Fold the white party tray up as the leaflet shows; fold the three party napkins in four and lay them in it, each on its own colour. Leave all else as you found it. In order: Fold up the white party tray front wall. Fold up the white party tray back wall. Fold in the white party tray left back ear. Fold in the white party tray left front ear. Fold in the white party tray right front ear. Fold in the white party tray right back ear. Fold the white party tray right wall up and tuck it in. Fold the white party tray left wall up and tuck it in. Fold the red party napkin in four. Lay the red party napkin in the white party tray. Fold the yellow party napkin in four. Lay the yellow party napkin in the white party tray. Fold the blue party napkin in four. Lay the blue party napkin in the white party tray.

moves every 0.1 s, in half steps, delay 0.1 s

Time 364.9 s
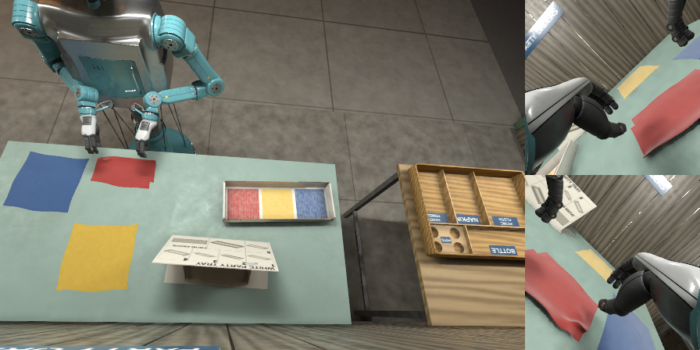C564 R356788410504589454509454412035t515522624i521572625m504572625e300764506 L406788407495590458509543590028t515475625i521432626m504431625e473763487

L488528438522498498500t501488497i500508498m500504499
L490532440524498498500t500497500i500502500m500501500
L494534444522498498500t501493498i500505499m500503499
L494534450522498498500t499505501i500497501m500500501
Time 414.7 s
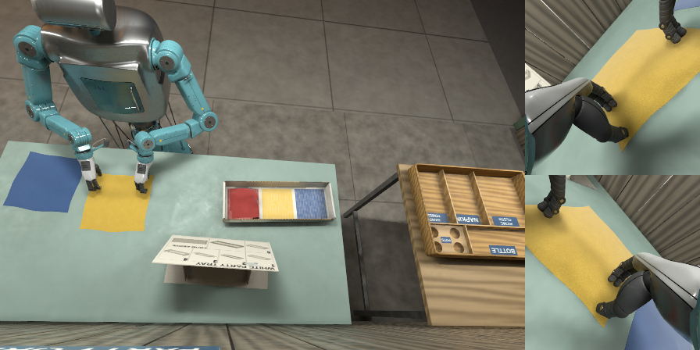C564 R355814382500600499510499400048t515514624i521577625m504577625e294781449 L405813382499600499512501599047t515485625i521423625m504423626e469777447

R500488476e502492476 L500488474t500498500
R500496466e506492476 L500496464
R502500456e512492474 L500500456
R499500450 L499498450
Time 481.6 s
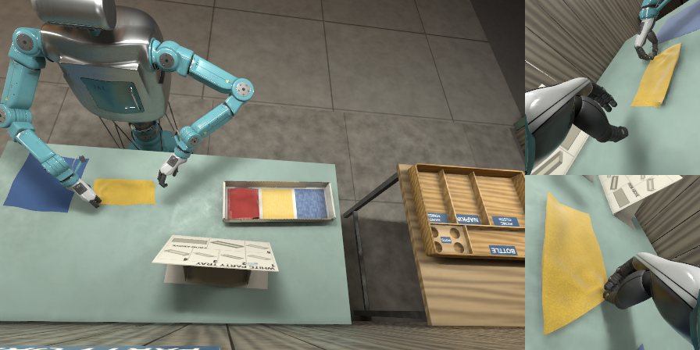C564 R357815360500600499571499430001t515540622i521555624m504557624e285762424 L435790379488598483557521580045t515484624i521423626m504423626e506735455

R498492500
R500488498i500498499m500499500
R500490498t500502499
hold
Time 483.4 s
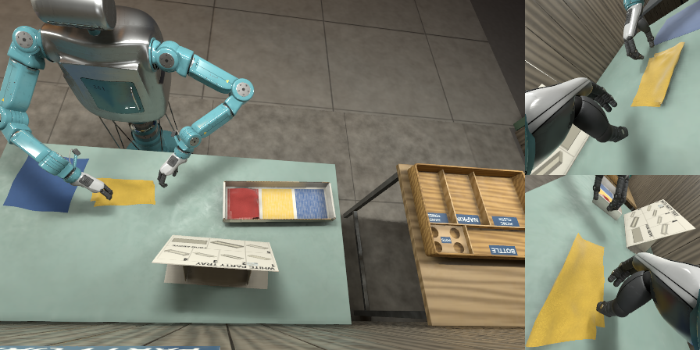C564 R369800364500600500593500462045t515516625i521576625m504577625e289754416 L435791379488598483557521580045t515484624i521423626m504423626e506735455

R544500520500468500500
R546500520500468500500
R546502520500468500500
R542500520500472500500
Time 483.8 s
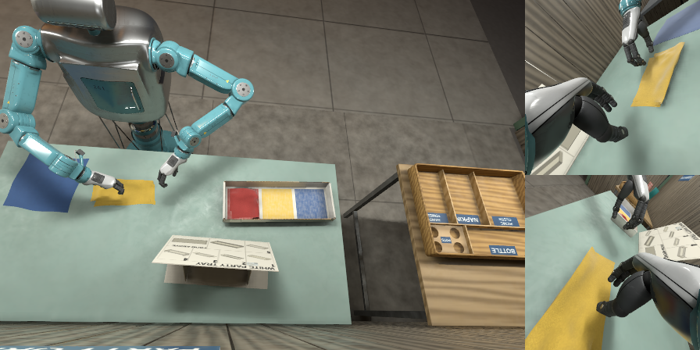C564 R379800369500600500599500485045t515516625i521576625m504577625e296754413 L435791379488598483557521580045t515484624i521423626m504423626e506735455

R534500516500478500500
R522500510502486500500
hold
hold
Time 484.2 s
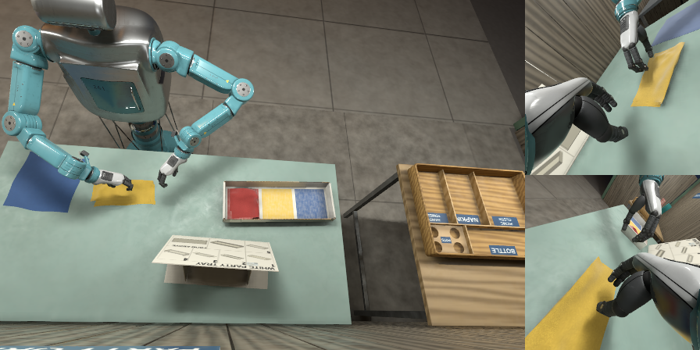C564 R385800371500600500600500499045t515516625i521576625m504577625e303753411 L435791379488598483557521580045t515484624i521423626m504423626e506735455

hold
R498510500
R498524498
R498538498500498500500
R500546498
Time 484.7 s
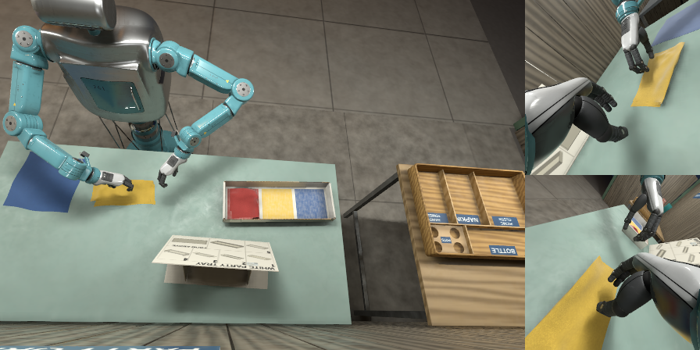C564 R385802371500600500600500499045t515516625i521576625m504577625e303754411 L435790379488598483557521580045t515484624i521423626m504423626e506735455

R500550498498498500500
R500550500
R500542502500498500500
R500530502
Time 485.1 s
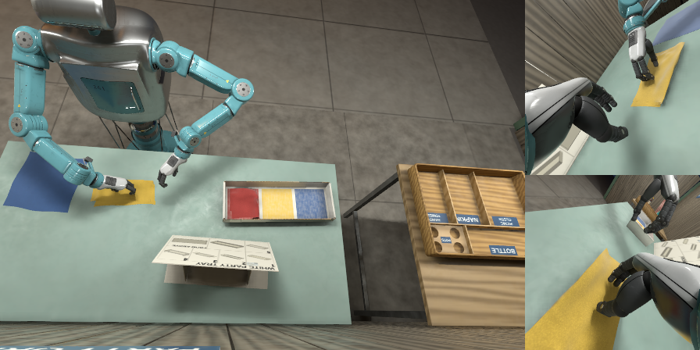C564 R385812371500600500600500500045t515516625i521576625m504577625e306757413 L435791379488598483557521580045t515484624i521423626m504423626e506735455

R500516500
hold
Rt499502500
hold
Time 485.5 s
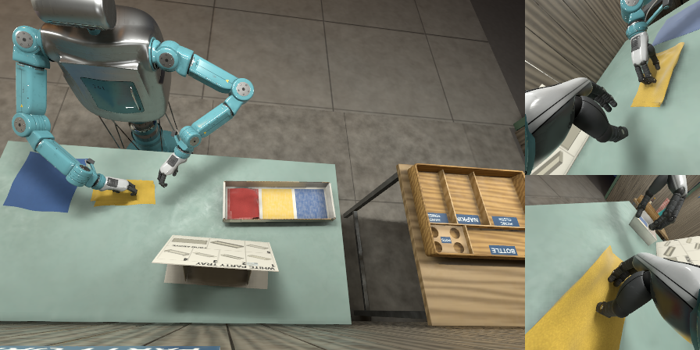C564 R385815371500600500600500501046t516515625i521576625m504577625e307758413 L435790379488598483557521580045t515484624i521423626m504423626e506735455

Ri500501500
Rt499503500i500499500m500499501 L500500498
Rt499506500i500495500m500496500
Rm500495500
Ri500495500m500495500
Rt500505500i500495500m500495500
Rt500505500i500495500m500495500
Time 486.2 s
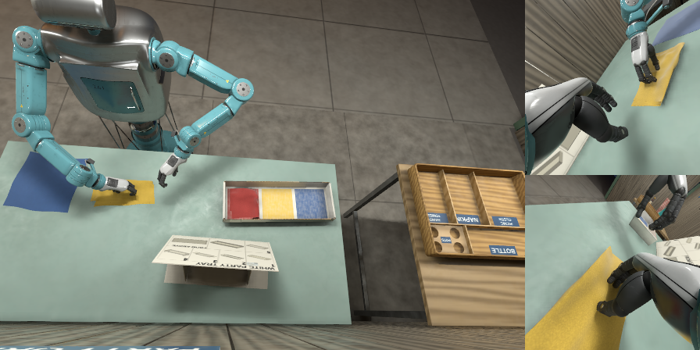C564 R385815371500600500600500501040t515517625i521572625m504572625e307758413 L435790379488598483557521580045t515484624i521423626m504423626e506735455

Rt500506500i500495500m500495500
Ri500495500m500495500
Rt500501500i500495500m500495500
Ri500494500m500495500
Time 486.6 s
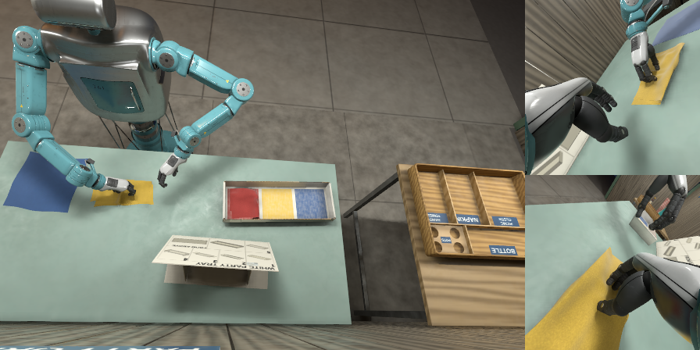C564 R385815371500600500600500501033t515519625i521567626m504566625e307758413 L435790379488598483557521580045t515484624i521423626m504423626e506735455

Ri500494500m500495500
Ri500494499m500495500
Ri500493499m500495500
Ri500498499m500495500
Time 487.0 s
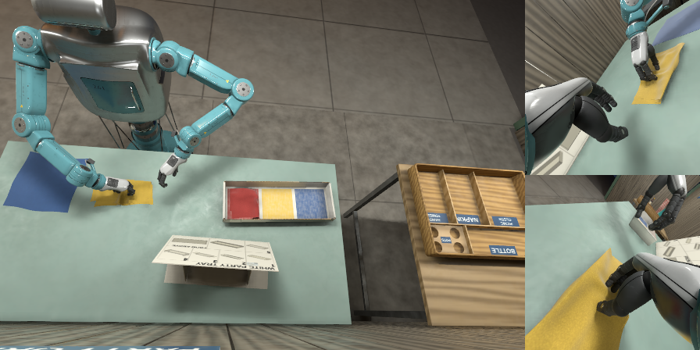C564 R385815371500600500600500501029t515517625i521563626m504560625e307758413 L435790379488598483557521580045t515484624i521423626m504423626e506735455

Ri500501500m500495500
Rm500495500
Rm500495500
Rm500495500
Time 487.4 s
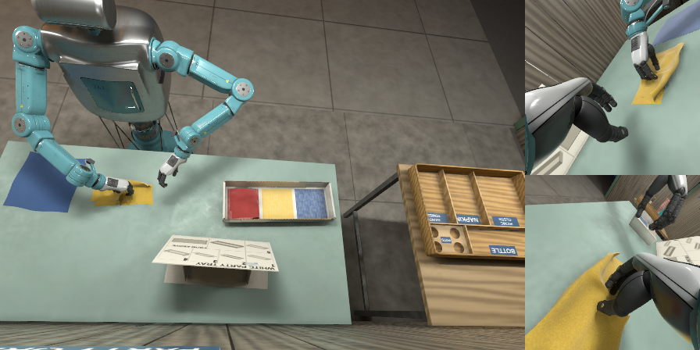C564 R385815371500600500600500501025t515518625i521561625m504555625e307758413 L435790379488598483557521580045t515484624i521423626m504423626e506735455

Rm500495500
Rm500495500
Rt500508499i500499499m500499499
Rt500512499i500496499m500499499
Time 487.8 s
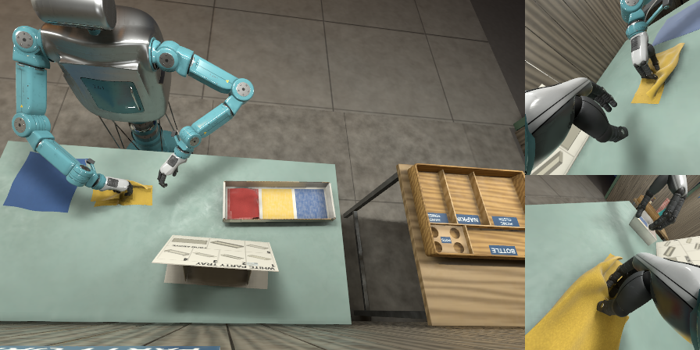C564 R385815371500600500600500501022t515518625i521561625m504549625e307758413 L435790379488598483557521580045t515484624i521423626m504423626e506735455

Rt500514498i500495499
Rm500499499
Ri500497499m500498499
Rt501506499i500497500
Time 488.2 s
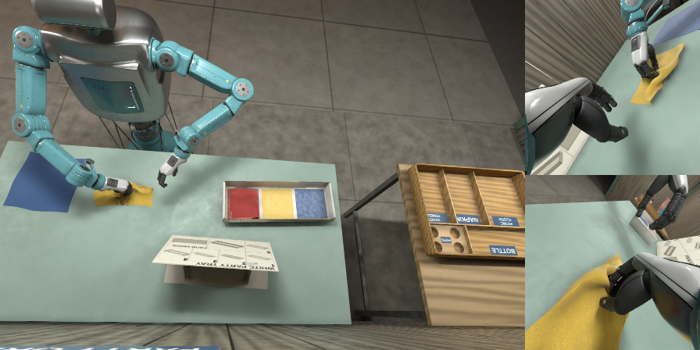C564 R385815371500600500600500501010t515527624i521556624m504548624e307758413 L435790379488598483557521580045t515484624i521423626m504423626e506735455

Rm500498500
Rt501506499
Rt501507499i500497499m500497500
hold
hold
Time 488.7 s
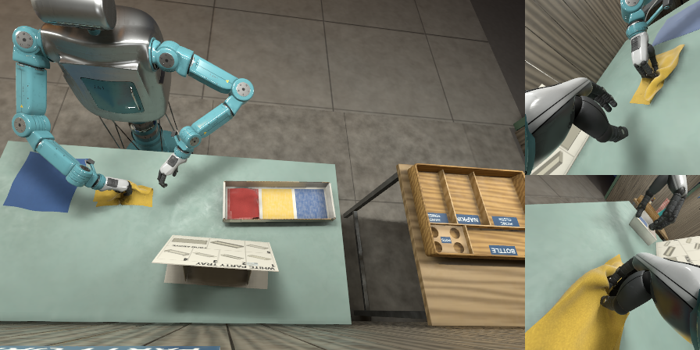C564 R385815371500600500600500501007t515528623i521554624m504547624e307758413 L435790379488598483557521580045t515484624i521423626m504423626e506735455

Rt501507499i500497500m500497500
Rm500497499
Rt501508499
R496510502t501508499i499498499
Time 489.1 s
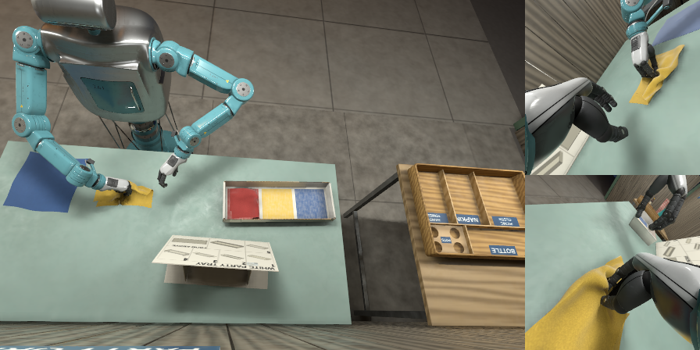C564 R385815371500600499600500501004t515530624i521552624m504545625e307758414 L435790379488598483557521580045t515484624i521423626m504423626e506735455

R496508502t501507499
Ri500498500
R498506500i500498500
Ri500497499
Rt501506498
hold
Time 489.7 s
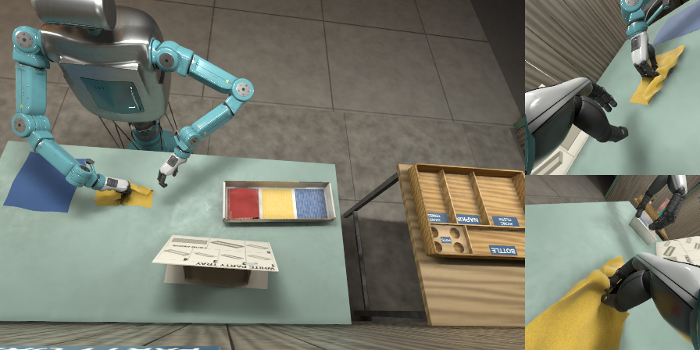C564 R385815371500600500600500501001t515532623i521551624m504546625e307758413 L435790379488598483557521580045t515484624i521423626m504423626e506735455

hold
Rt500506499
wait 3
R498502502t501510497i500495498m501497498
R498500502t501514496i500493497m501496498
R498494500
R498488500
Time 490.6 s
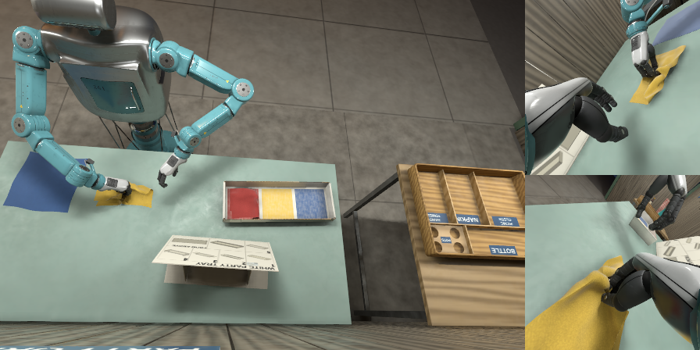C564 R385815371500600500600500501000t515534624i521550624m504546625e307758414 L435790379488598483557521580045t515484624i521423626m504423626e506735455

R498484500i499493497
R498482500m500494497
R500480500
R502478500
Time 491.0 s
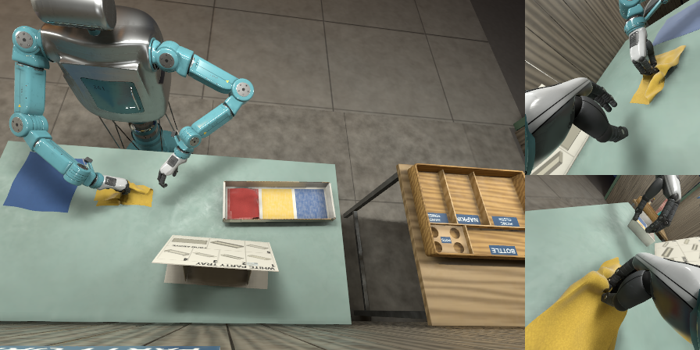C564 R384811371500600500600500501000t515534624i521550624m504547625e306757413 L435790379488598483557521580045t515484624i521423626m504423626e506735455

R502474500
R500474500
R500484498
R500494500
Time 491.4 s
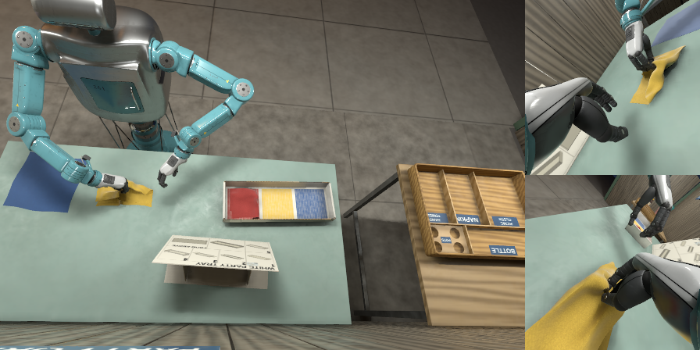C564 R384806371500600500600500501000t515534624i521550624m503547625e305756412 L435790379488598483557521580045t515484624i521423626m504423626e506735455

hold
hold
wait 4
R506502498e502496496
R512504496e508496494
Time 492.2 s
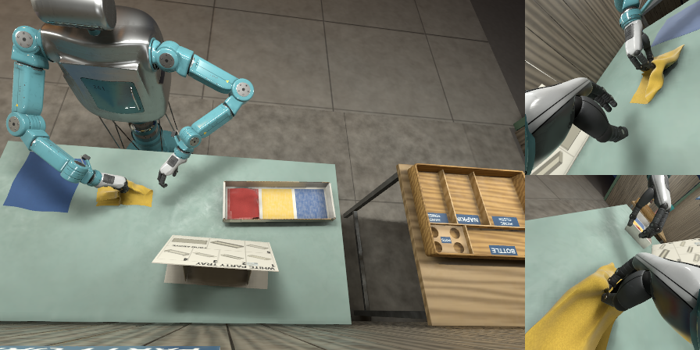C564 R384806371500600500600500501000t515534624i521550624m503547625e305756412 L435790379488598483557521580045t515484624i521423626m504423626e506735455

R518508494e518498496
R522512494
R520516494
R516520496
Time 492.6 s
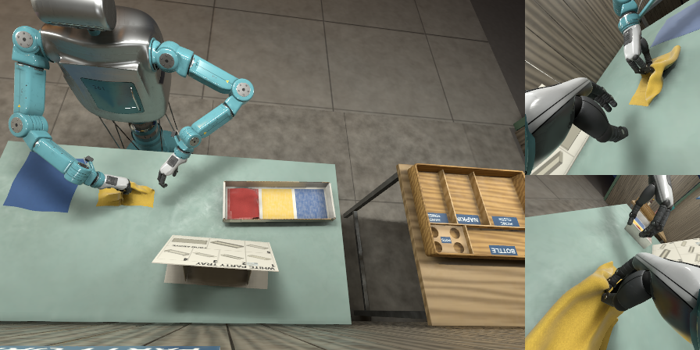C564 R388808370500600500600500501000t515534624i521550624m503547625e308755411 L435790379488598483557521580045t515484624i521423626m504423626e507735455

R514522496
R512524496
R508520496
R506516496
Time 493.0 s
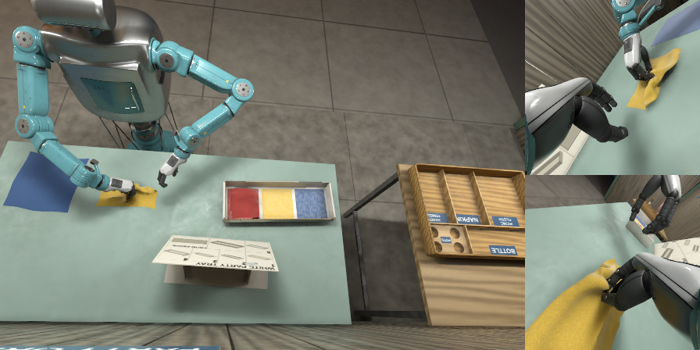C564 R391812369500600500600500501000t515534624i521549624m503547625e313756411 L435790379488598483557521580045t515484624i521423626m504423626e506735455

hold
R502504500
hold
hold
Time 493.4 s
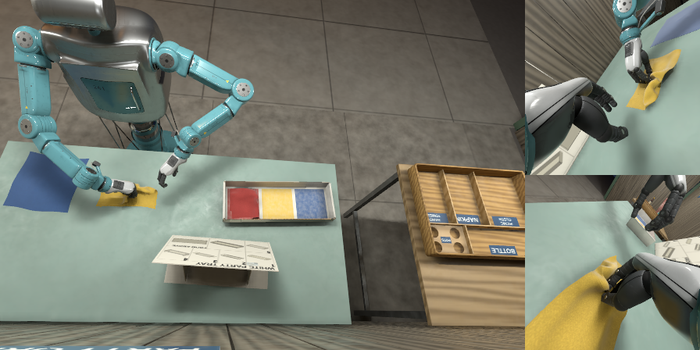C564 R392814368500600500600500501000t515534624i521549624m503546625e314756411 L435790379488598483557521580045t515484624i521423626m504423626e506735455

hold
hold
hold
R498488502
R498474504
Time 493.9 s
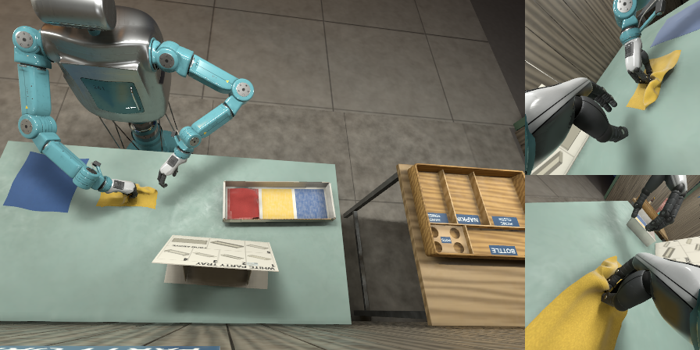C564 R392814369500600500600500501000t515534624i521549624m503546625e314757411 L435790379488598483557521580045t515484624i521423626m504423626e506735455

R496458506
R496448508
R496442510
R496442512
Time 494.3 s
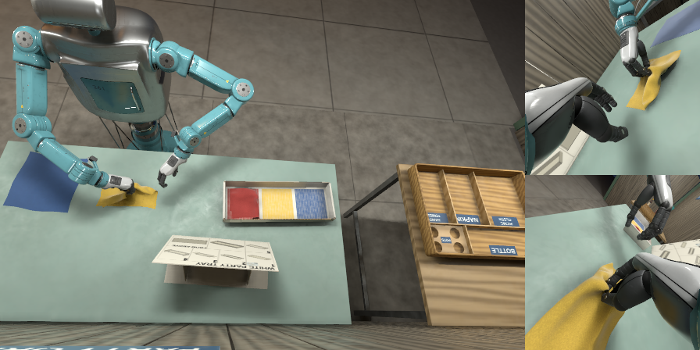C564 R391805370500600500600500501000t515534624i521549624m503546625e311755410 L435790379488598483557521580045t515484624i521423626m504423626e506735455

R496442514
R494444514
R494444516e480478490
R496446518e480476490
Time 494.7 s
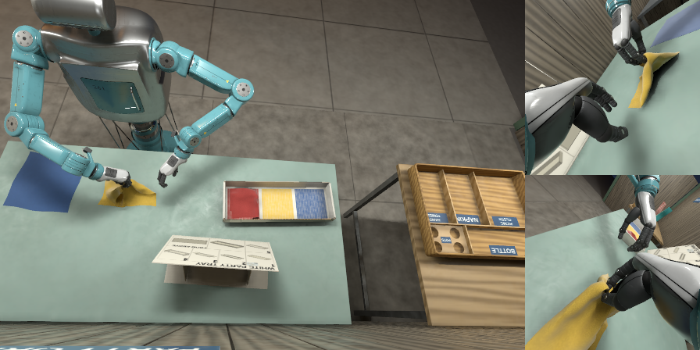C564 R390793373500600500600500501000t515534624i521549624m503546625e307751409 L435790379488598483557521580045t515484624i521423626m504423626e506735455

R496444520
R496444522
R492444522
R492444522
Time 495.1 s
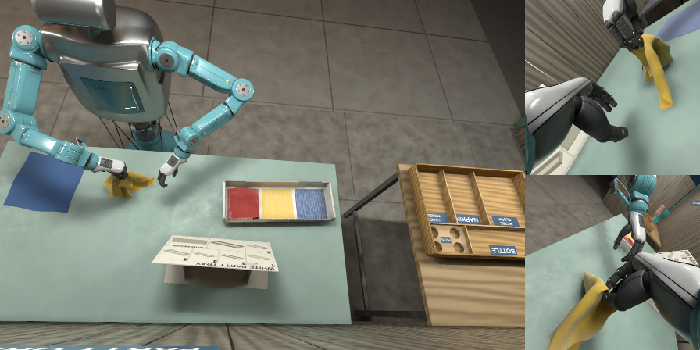C564 R389781377500600500600500501000t515534624i521549624m503546625e303747407 L435790379488598483557521580045t515484624i521423626m504423626e506735455

R494444520
R496444520
R496444518
R496444516
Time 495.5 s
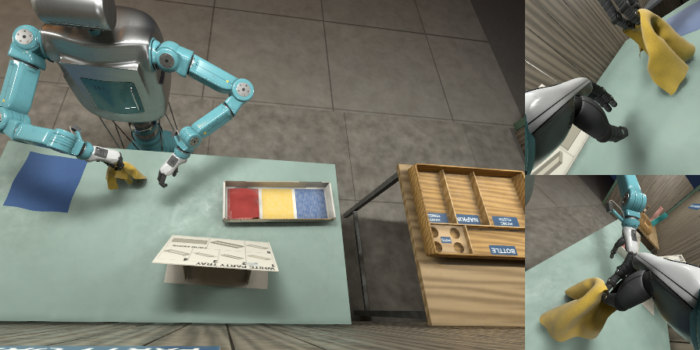C564 R388769382500600500600500501000t515534624i521549624m503546625e301742405 L435790379488598483557521580045t515484624i521423626m504423626e506735455

R496444514
R498444514
R500444514
R500446514
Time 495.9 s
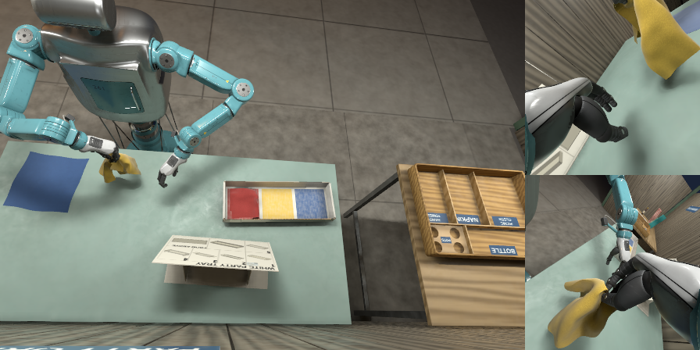C564 R387757385500600500600500501000t515534624i521549624m503546625e300737403 L435790379488598483557521580045t515484624i521423626m504423626e506735455

R498456510
R498468506
R498484502
R500494500
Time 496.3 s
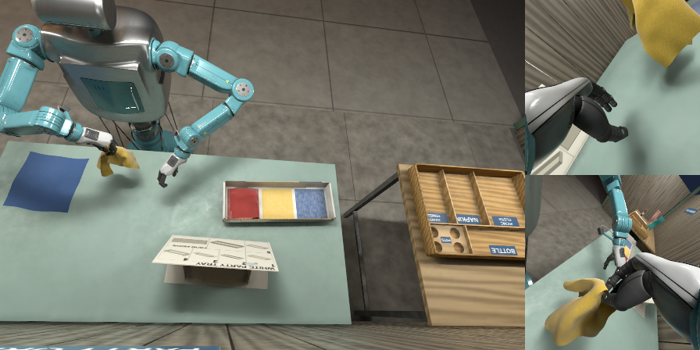C564 R387749387500600500600500501000t515534624i521549624m503546625e301732402 L435790379488598483557521580045t515484624i521423626m504423626e506735455

hold
hold
R500500500
hold
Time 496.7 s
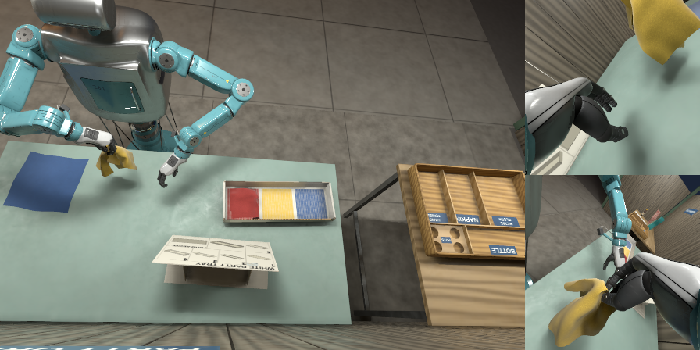C564 R387749387500600500600500501000t515534624i521549624m503546625e301732401 L435790379488598483557521580045t515484624i521423626m504423626e506735455

hold
hold
hold
hold
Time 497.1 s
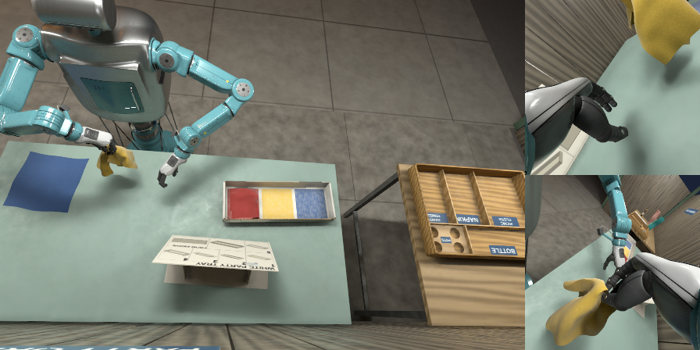C564 R387749387500600500600500501000t515534624i521549624m503546625e301732401 L435790379488598483557521580045t515484624i521423626m504423626e506735455

hold
hold
hold
hold
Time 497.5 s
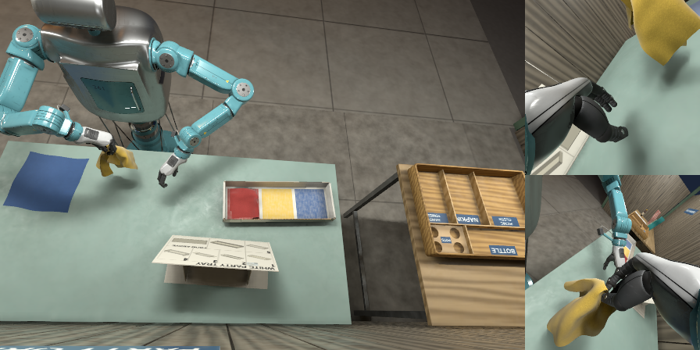C564 R387749387500600500600500501000t515534624i521549624m503546625e301732401 L435790379488598483557521580045t515484624i521423626m504423626e506735455

hold
hold
hold
hold
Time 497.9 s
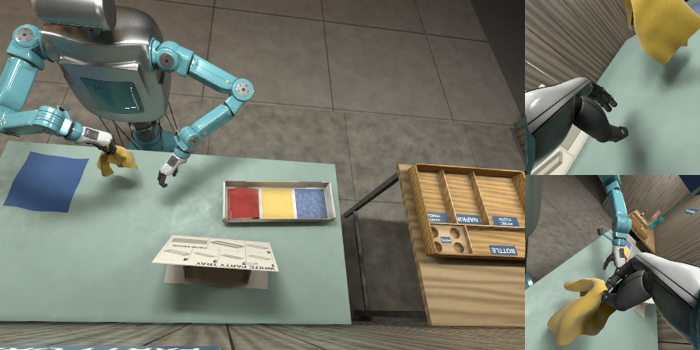C564 R387749387500600500600500501000t515534624i521549624m503546625e301732401 L435790379488598483557521580045t515484624i521423626m504423626e506735455

hold
hold
hold
R498500512500496500500
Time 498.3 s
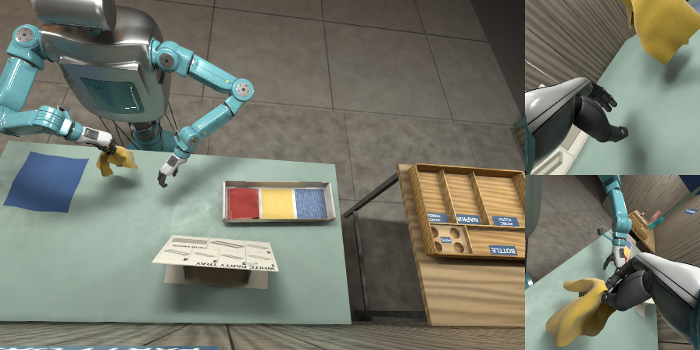C564 R387749387500600500600500501000t515534624i521549624m503546625e301732401 L435790379488598483557521580045t515484624i521423626m504423626e506735455

R496500526500490500500
R494504540500482500500
R495506550500476500500
R493510552500474500500
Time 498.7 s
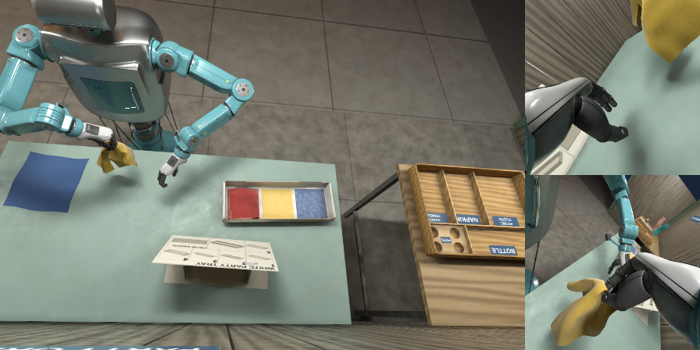C564 R386749393500600500599500510000t515534624i521549624m503546625e300733402 L435790379488598483557521580045t515484624i521423626m504423626e506735455

R493514550500474500500
R492516548502476500500
R490518546502478500500
R490526546502480500500
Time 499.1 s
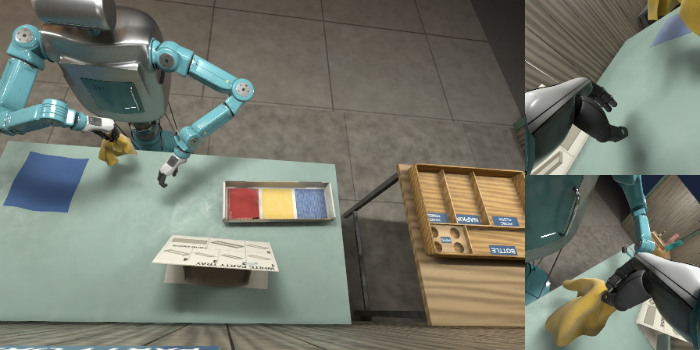C564 R384752403501600500596499528000t515534624i521549624m503546625e299736403 L435790379488598483557521580045t515484624i521423626m504423626e506735455

R488534546500482500500
R490540538500482500500
R492540524500484500500
R496540502
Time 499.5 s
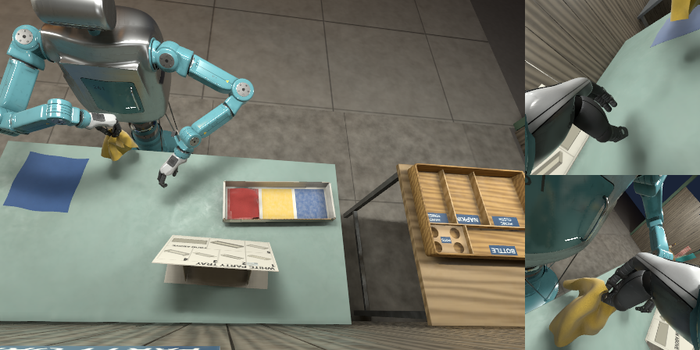C564 R382759412501600500591499541000t515534624i521549624m503546625e297741405 L435790379488598483557521580045t515484624i521423626m504423626e506735455

R496542484
R496542468
R498544462
R498544460500502500500
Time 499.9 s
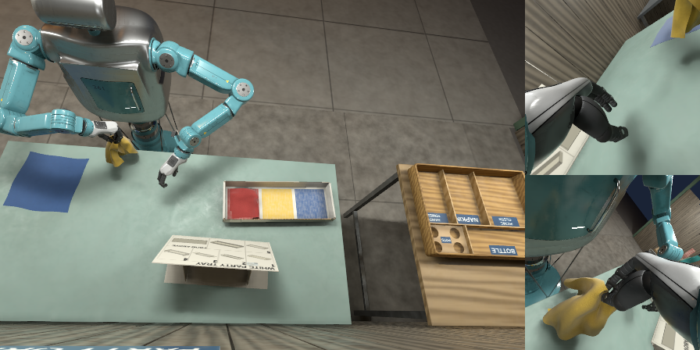C564 R381768408501600500591499542000t515534624i521549624m503546625e296745408 L435790379488598483557521580045t515484624i521423626m504423626e506735455

R496544464500504500500
R496540466500508500500
R496538466498508500500
R496540464498508500500
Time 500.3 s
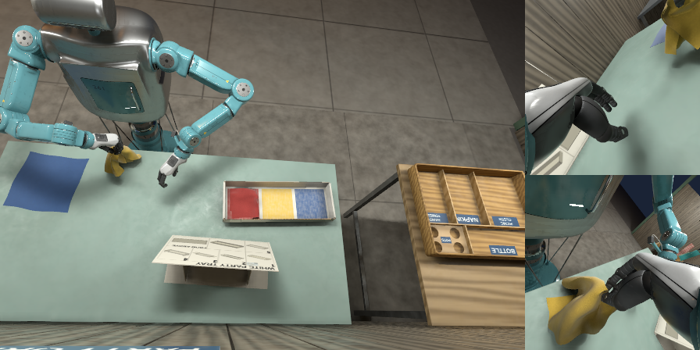C564 R381777400501600501592499539000t515534624i521549624m503546625e295749410 L435790379488598483557521580045t515484624i521423626m504423626e506735455

R496540464500508500500
R496540464500510500500
R496538462500510500500e500504502
R496538462500512500500
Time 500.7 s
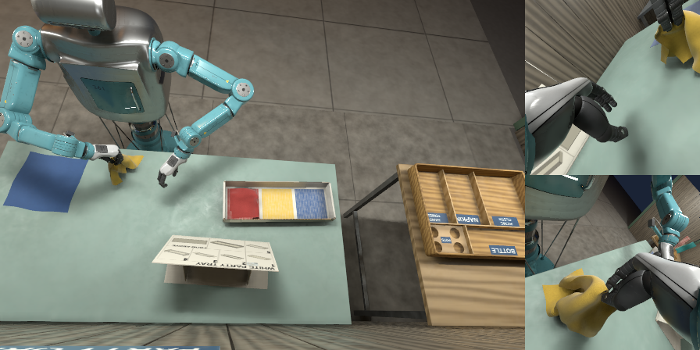C564 R380786393501600501594499533000t515534624i521549624m503546625e295751411 L435790379488598483557521580045t515484624i521423626m504423626e506735455

R496538464498514500500
R496540466498514500500
R496540464498514500500
R498540464500514500500
